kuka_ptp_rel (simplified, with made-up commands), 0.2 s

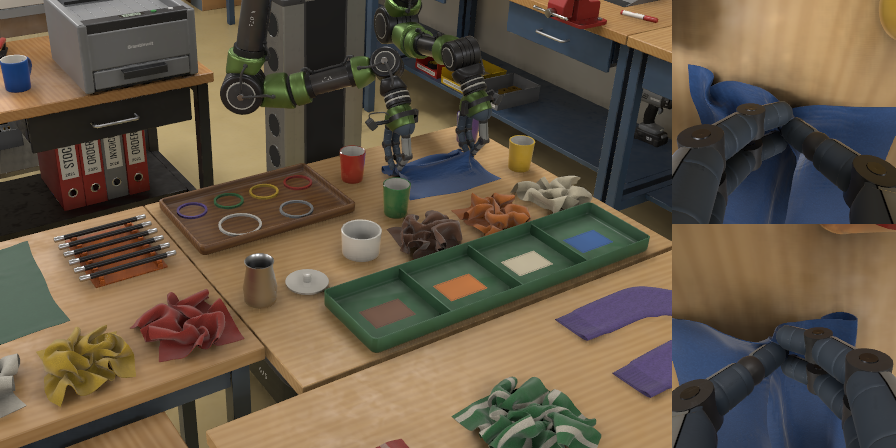R joints -56 -18 125 -34 -87 -123, 295 -11 44, 0 0 -100, -100 9 0, 0, tips 0 -8 145, 12 4 146, -12 5 147. L joints -8 -34 135 -7 -62 -169, 314 200 42, 0 0 -100, 100 3 0, 0, tips 0 7 145, 12 -3 146, -12 -4 147. Torso joints 626. Base. Camera 1860 -1159 1003, -73 46 -50, 52 85 1

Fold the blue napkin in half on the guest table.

R: PTP_REL {A1 0.19, A2 0.10, A3 0.20, A4 0.08, A5 -0.14, A6 -0.32}
L: PTP_REL {A1 0.06, A2 0.11, A3 0.16, A4 0.06, A5 -0.27, A6 -0.10}
L: GRIP(0.5)
